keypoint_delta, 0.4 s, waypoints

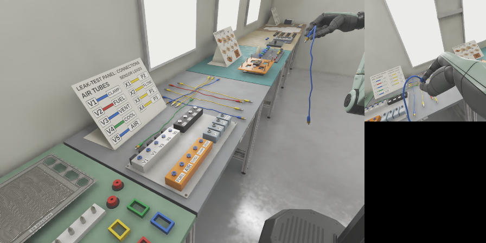R 545 166 918, -82 53 -22, -39 -23 89, 0, tips 19 44 148, 22 69 150, 8 54 76, -14 52 68. Base. Camera 1410, -1 55 84, 100 2 0

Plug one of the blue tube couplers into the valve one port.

R402566430535495434523493425t505525490i505475489m500500500r500499500 B500500500
